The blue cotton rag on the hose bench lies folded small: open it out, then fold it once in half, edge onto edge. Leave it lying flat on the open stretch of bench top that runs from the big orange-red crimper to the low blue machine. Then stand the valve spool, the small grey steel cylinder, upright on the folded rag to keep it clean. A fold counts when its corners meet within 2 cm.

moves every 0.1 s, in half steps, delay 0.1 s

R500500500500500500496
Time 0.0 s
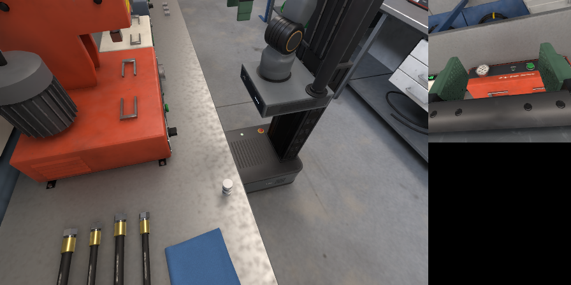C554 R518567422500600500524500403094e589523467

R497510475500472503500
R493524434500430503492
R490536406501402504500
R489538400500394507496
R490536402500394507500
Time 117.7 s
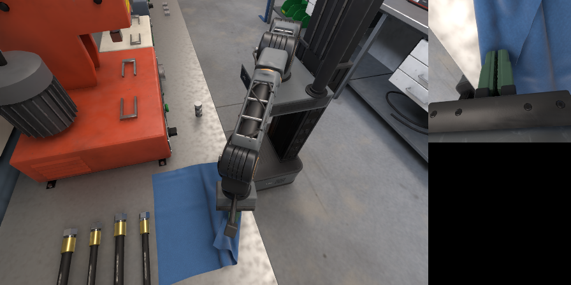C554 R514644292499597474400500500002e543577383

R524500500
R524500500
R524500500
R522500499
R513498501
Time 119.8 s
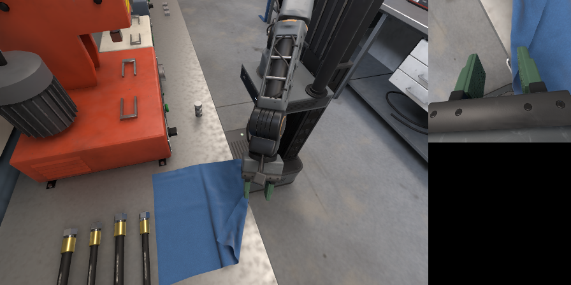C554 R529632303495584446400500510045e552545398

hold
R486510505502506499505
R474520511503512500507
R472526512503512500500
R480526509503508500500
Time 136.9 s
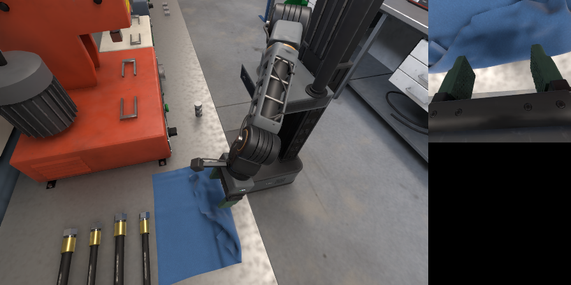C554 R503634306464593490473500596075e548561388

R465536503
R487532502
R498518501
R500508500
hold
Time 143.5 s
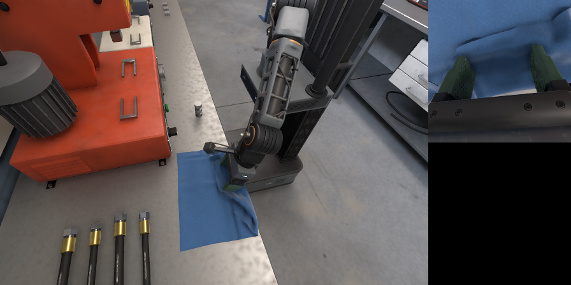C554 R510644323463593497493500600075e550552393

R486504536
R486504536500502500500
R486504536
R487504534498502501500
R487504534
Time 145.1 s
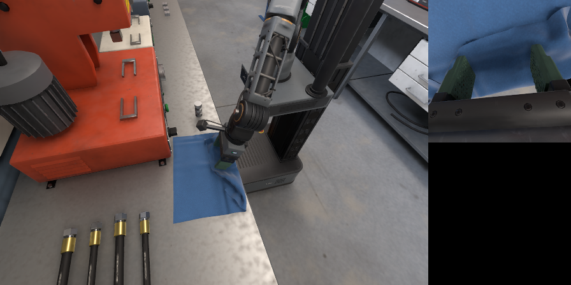C554 R505641340463593498496500600075e549542403

R507472444500480497463
R512486423500470497500
R512494413500466497461
R513500415500468497500
R512504423500472497500
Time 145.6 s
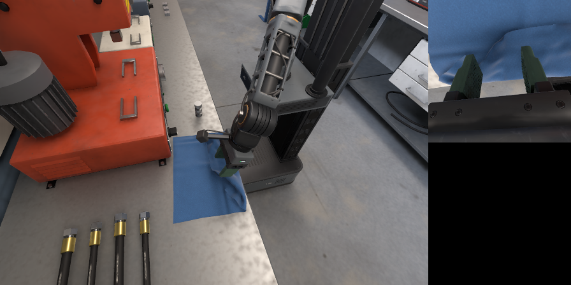C554 R508634321466594490473500596044e549549396

R512510438499482498500
R511516456
R506512477500498500500
hold
R500500500
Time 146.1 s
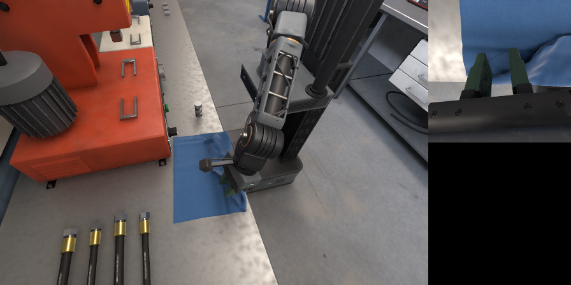C554 R510636309468594487462500593026e549556390

hold
R500502500500500503500
R502506499495502513500
R502512496490502524500
R504522495491500521500
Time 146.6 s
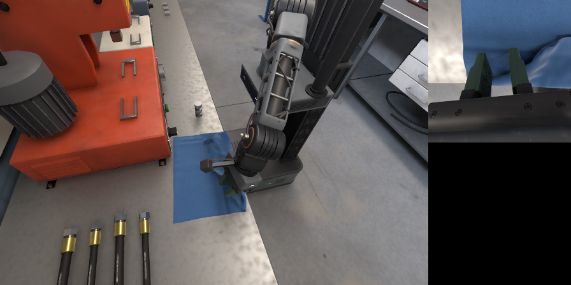C554 R510637309462591485463500593026e551556390

R503530498494498512500
R500522500
R500508500
hold
hold
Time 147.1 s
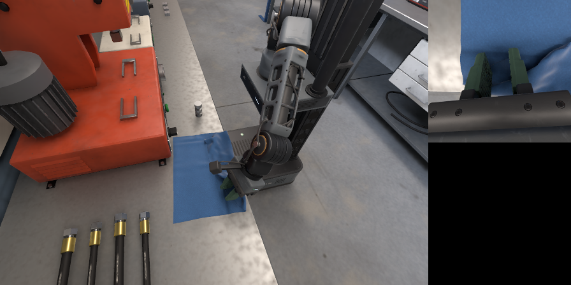C554 R511642308455587481462500593026e552557389

hold
R498502501
hold
R500504500
R500504500
hold
R500502500
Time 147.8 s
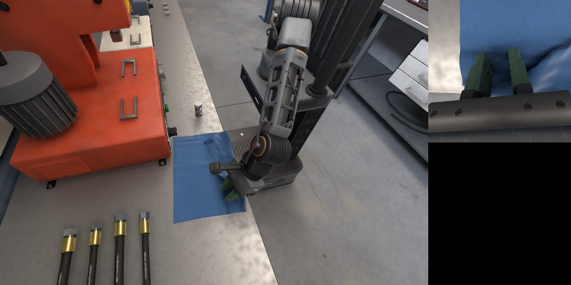C554 R511643308455587481462500593026e552557389

R500504500
R500504500
hold
R500500500
hold
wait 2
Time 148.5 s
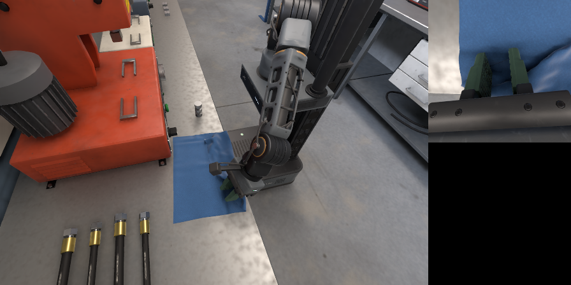C554 R511643308455587481462500592026e552558389

hold
hold
R500500500500500500490
R500500500500500500490
R500500500500500500490
hold
hold
R500500500500500500492
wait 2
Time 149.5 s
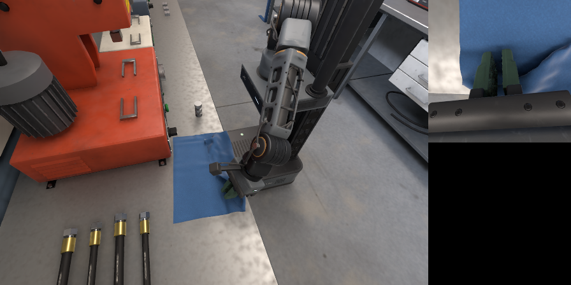C554 R511643308455587481462500593011e552558389

R500500500500500500495
R498500501500500500495
R500500500500500500495
hold
hold
hold
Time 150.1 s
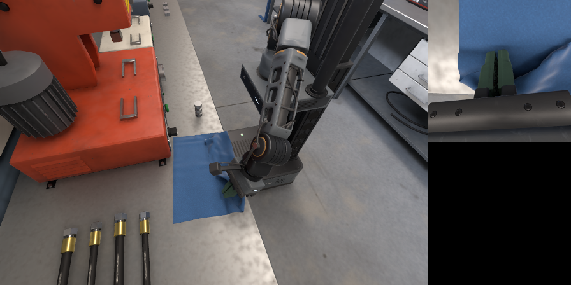C554 R511643308455587481462500592003e552558389

hold
hold
R497492500
R493484497
R488482494500496500500
R486484490500492503500
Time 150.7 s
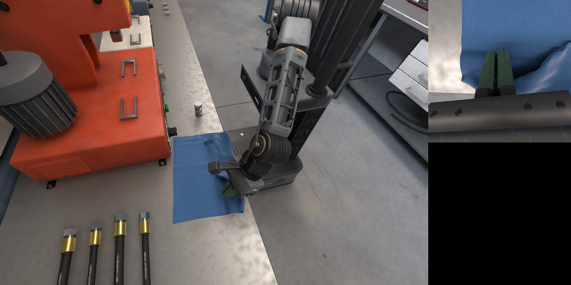C554 R510641307455587481461500592002e551557389

R484484487500488503500
R482486485500486503500
R486492490498490501500
hold
hold
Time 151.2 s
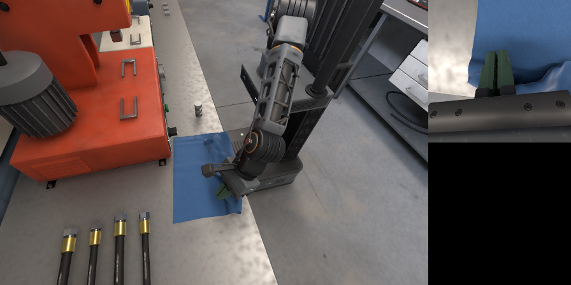C554 R506638305456587476453500588002e550557389

hold
R486500488501490502500
R473498475500482503500
R465500468498480504500
R467498470497480502500
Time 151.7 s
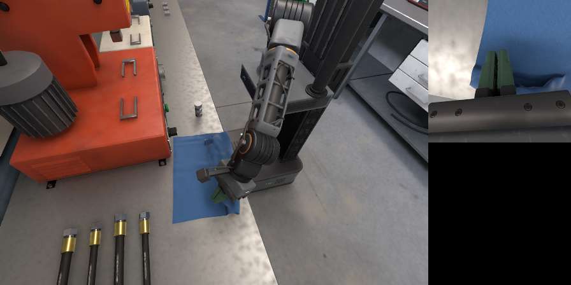C554 R502638301457586473446500584002e548559389

R466498473497482502500
R464498474498482504500
R464500476498482504500
R462500478496482505500
R461500479495484503500
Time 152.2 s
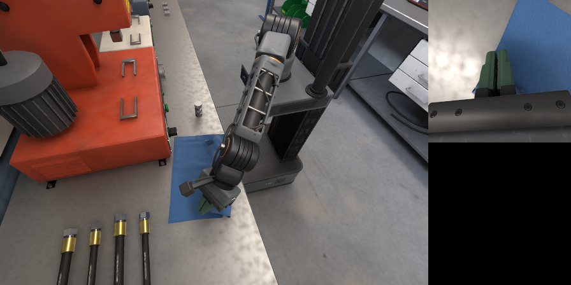C554 R493638294460584464432500574002e543567386

R460502482495484503500
R460502482495484503500
R464500484495486503500
R478500489497492502500
hold
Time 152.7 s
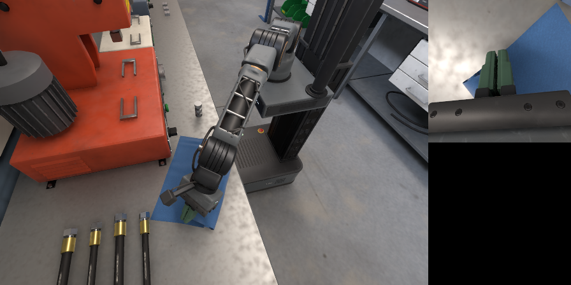C554 R483638289463581455423500564002e537576385

hold
hold
R500508500
R500516503
R501518502
R503514500
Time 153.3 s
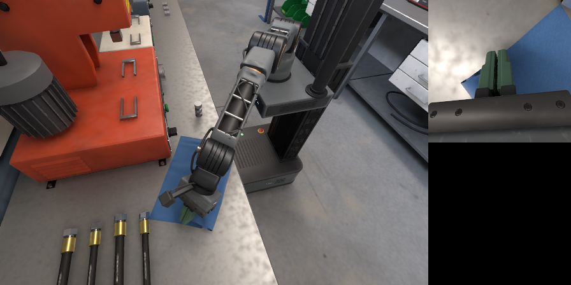C554 R482640289463581455423500564002e536578385

hold
R502502499
hold
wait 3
R500502500
R500504500
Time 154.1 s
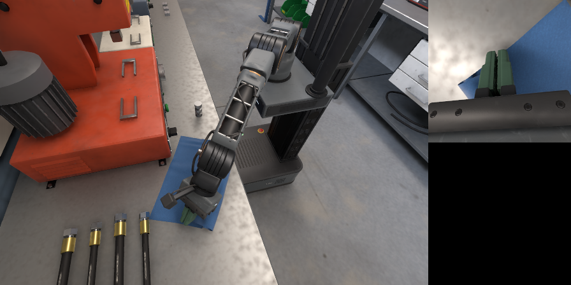C554 R483642289463581455423500564002e536578385

R500504500
R501504502
R501504502
R500504500
hold
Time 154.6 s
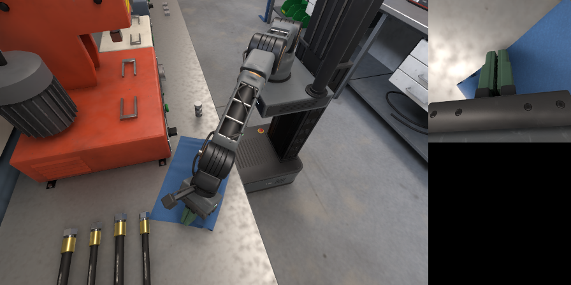C554 R483643289463581455423500564002e536578385

R500500500
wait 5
R498500501500500500514
hold
hold
R500500500
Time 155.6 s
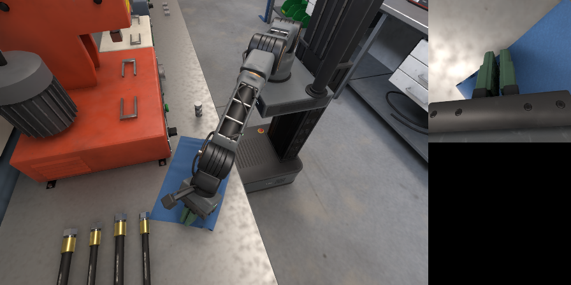C554 R483643289463581455423500564015e536579385

R500500500500500500517
hold
hold
hold
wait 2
R501486502
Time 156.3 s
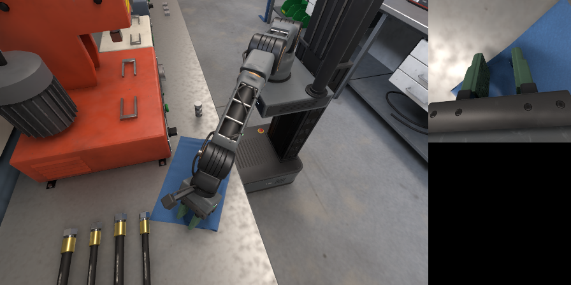C554 R483643289463581455423500564032e536579385

R502472503
R506454505500502500500
R511448512502506499507
R517456525503520498500
R524476537505534494514
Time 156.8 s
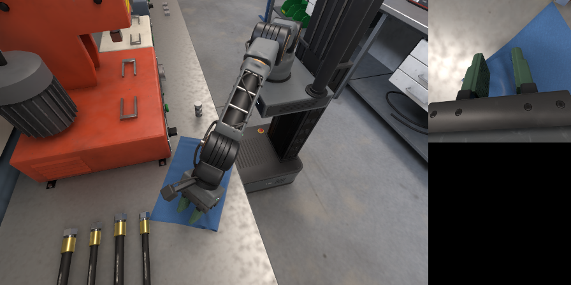C554 R485632292460582458428500569032e539569387

R530490543507542493500
R531496547507546493513
R532496549506548491500
R532496549505548489507
R532498549505548489500
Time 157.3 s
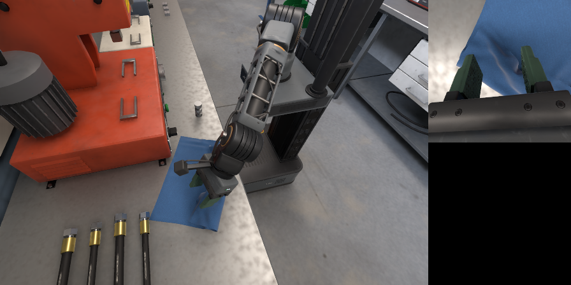C554 R493630303454586479458500591058e544562389

R534498549505548489508
R536498551502548489500
R536498551501548487507
R536498551501548487500
R535498546502546489500
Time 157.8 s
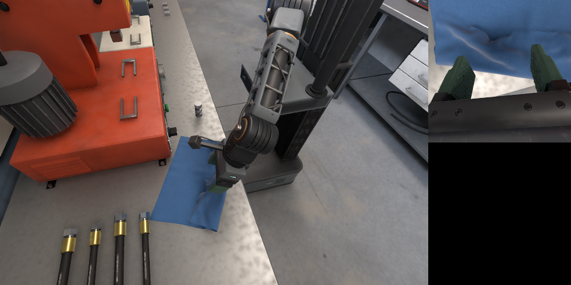C554 R502630316459591500501501600075e548555391

R522500528500528493500
R507500510500510497500
hold
hold
R479530508
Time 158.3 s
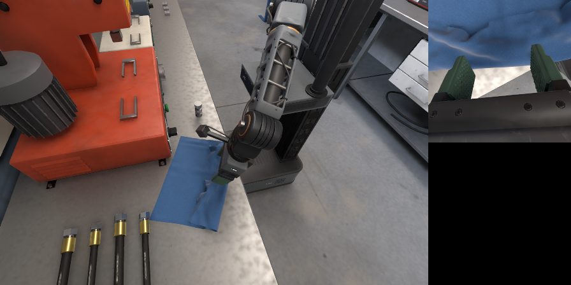C554 R505629321463593507518500598075e549553393

R458558513500502500500
R464564508
R483548504
R497526502
hold
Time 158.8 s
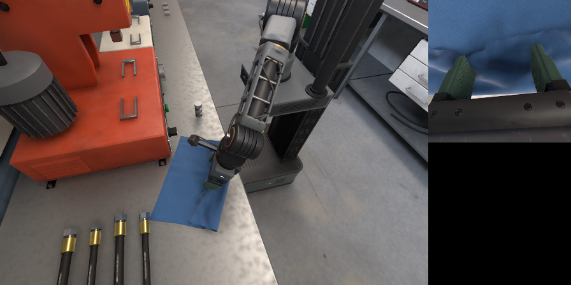C554 R499642323463593507519500598075e545558391

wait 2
R500500500
R500504500
R500506500
R500508500
R500506500
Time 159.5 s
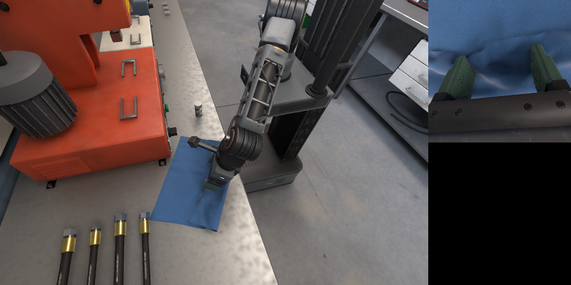C554 R499643323463593507519500598075e544559390

R500506500
R500506500
R500500500
hold
hold
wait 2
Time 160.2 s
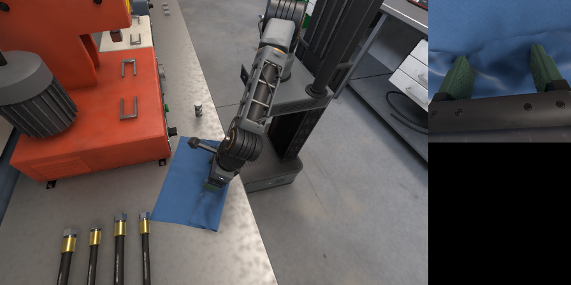C554 R499644323463593507519500598075e544559390

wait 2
R507502500500494500500
R516502501499486498500
R521502502499482498500
R522502504500480500500
R521504505500480500500
R519504506500480500500
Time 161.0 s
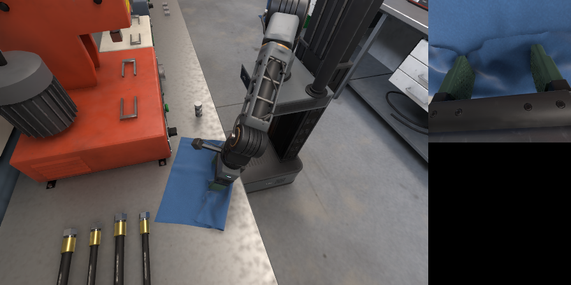C554 R503644324463593502507500600075e546556392

R519502509500478500500
R519502509500476500500
R519504509500476500500
R519502509500476500500
R513502508500484500500
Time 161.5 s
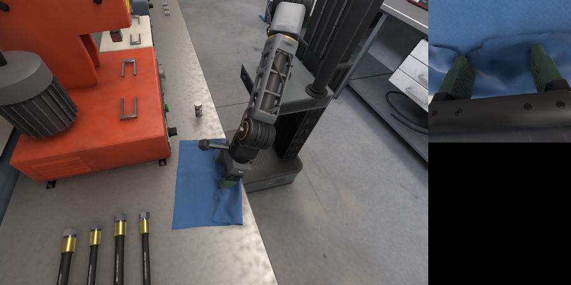C554 R508644326463593494484500599075e549549395

R506502505
hold
hold
hold
R497504500500496500500
R492504499500492500500
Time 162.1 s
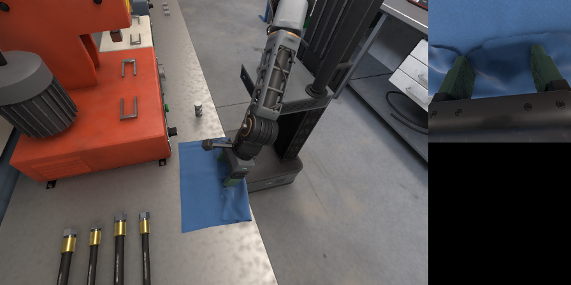C554 R510644327464593492479500598075e550548396

R487502499500492500500
R486502498500492500500
R490502500500492500500
hold
hold
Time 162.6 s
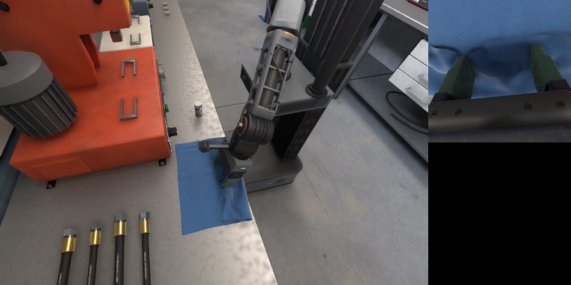C554 R508644326464593490472500596075e549548396

hold
R500496500
R497490500500502500490
R496482498500502500490
R494480495498502501467
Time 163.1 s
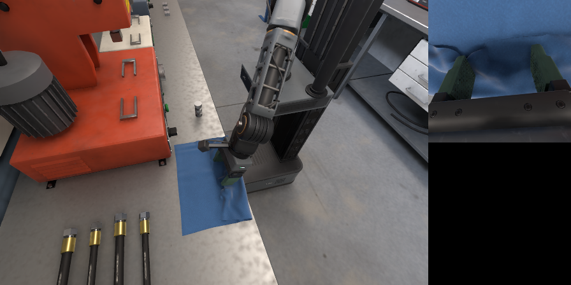C554 R507642326464593490472500596072e549548397

R493486490498504504500
R492494489499508508460
R492498489499508508460
R492500489499508508468
R494502492497506507500
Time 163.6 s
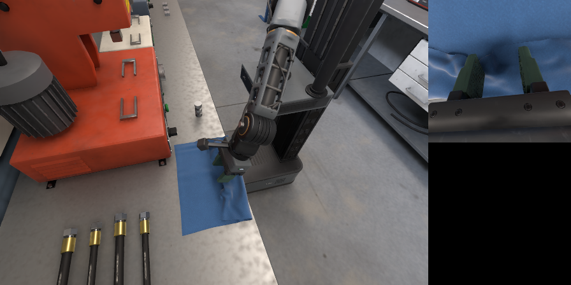C554 R505640323458590491478500598038e549549395

R498504497
hold
hold
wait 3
R501506504
R501512509502500499500
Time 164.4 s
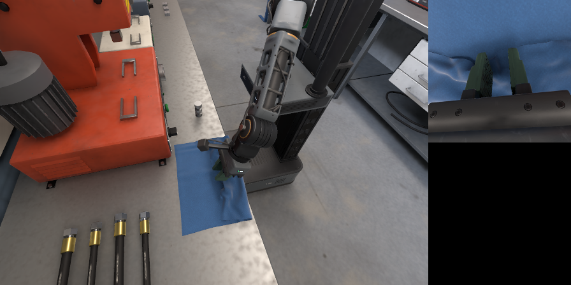C554 R505641323457590490479500598024e549550395

hold
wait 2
R500500500
R500502500
R500504500
R500504500
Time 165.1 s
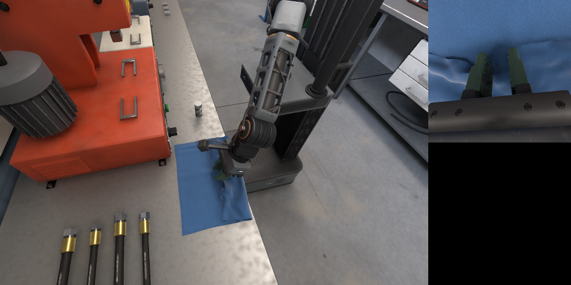C554 R505642324457590491479500598024e549550395

R500504500
hold
R500502500
R500504500
hold
